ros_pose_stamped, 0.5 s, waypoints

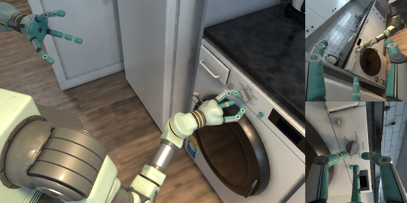R 555 -504 805, 71 -71 -1, -45 -46 77, 37, tips 0 -33 146, 21 11 146, -20 12 145. L 466 61 1010, -13 -99 -7, -92 15 -37, 142, tips 0 82 147, 71 -41 147, -71 -41 147. Camera -124 -415 1505, 63 20 -75, 30 -95 -1
right_pose: {position: {x: 0.5554, y: -0.5045, z: 0.8050}, orientation: {x: 0.709, y: 0.031, z: 0.477, w: 0.519}}
right_gripper: {position: 0.0372}
right_thumb: {thumb_x: 0.0000, thumb_y: -0.0327, thumb_z: 0.1464}
right_index: {index_x: 0.0215, index_y: 0.0108, index_z: 0.1458}
right_middle: {middle_x: -0.0199, middle_y: 0.0118, middle_z: 0.1454}
left_pose: {position: {x: 0.4659, y: 0.0614, z: 1.0099}, orientation: {x: 0.368, y: -0.632, z: 0.539, w: 0.418}}
left_gripper: {position: 0.1421}
left_thumb: {thumb_x: 0.0000, thumb_y: 0.0820, thumb_z: 0.1466}
left_index: {index_x: 0.0711, index_y: -0.0411, index_z: 0.1465}
left_middle: {middle_x: -0.0711, middle_y: -0.0411, middle_z: 0.1465}

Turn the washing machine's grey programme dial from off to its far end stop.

right_pose: {position: {x: 0.4721, y: -0.4848, z: 0.8203}, orientation: {x: 0.708, y: 0.031, z: 0.477, w: 0.520}}
right_gripper: {position: 0.1111}
right_thumb: {thumb_x: 0.0000, thumb_y: -0.0710, thumb_z: 0.1467}
right_index: {index_x: 0.0563, index_y: 0.0326, index_z: 0.1467}
right_middle: {middle_x: -0.0561, middle_y: 0.0328, middle_z: 0.1465}
left_pose: {position: {x: 0.4655, y: 0.0615, z: 1.0102}, orientation: {x: 0.368, y: -0.632, z: 0.540, w: 0.417}}
